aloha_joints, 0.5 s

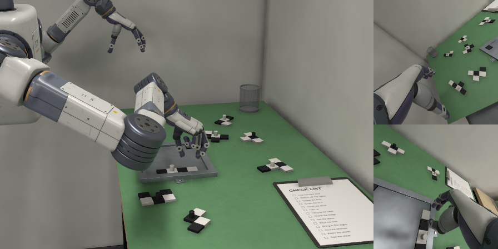R joints 61 22 -80 107 26 -99 91, 528 -38 867, 2 0 -100, 96 -27 2, 30, tips 15 24 124, 23 69 125, 7 69 125, -10 40 66, -21 39 59. L joints -9 64 46 124 73 -98 13, 394 465 1073, 0 0 -100, -100 0 0, 96, tips 15 12 123, 21 -106 124, 4 -106 125, -13 -107 122, -28 -104 102. Torso joints 688. Base. Camera 265 -1307 1432, 18 92 -35, 98 -20 0
[-0.157, 1.109, 0.809, 2.162, 1.282, -1.705, 0.235, 1.00, 0.015, 0.012, 0.123, 0.021, -0.106, 0.124, 0.004, -0.106, 0.125, -0.013, -0.107, 0.122, -0.028, -0.104, 0.102, 1.062, 0.391, -1.394, 1.872, 0.446, -1.724, 1.597, 0.31, 0.015, 0.024, 0.124, 0.023, 0.069, 0.125, 0.007, 0.069, 0.125, -0.010, 0.040, 0.066, -0.021, 0.039, 0.059, 0.688, 0.000, 0.000, 0.000]

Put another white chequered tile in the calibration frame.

[-0.156, 1.109, 0.809, 2.162, 1.283, -1.706, 0.235, 1.00, 0.015, 0.012, 0.123, 0.021, -0.106, 0.124, 0.004, -0.106, 0.125, -0.013, -0.107, 0.122, -0.028, -0.104, 0.102, 1.153, 0.337, -1.366, 1.514, 0.534, -1.440, 1.341, 0.31, 0.015, 0.024, 0.124, 0.023, 0.069, 0.125, 0.007, 0.069, 0.125, -0.010, 0.040, 0.066, -0.021, 0.039, 0.059, 0.688, 0.000, 0.000, 0.000]
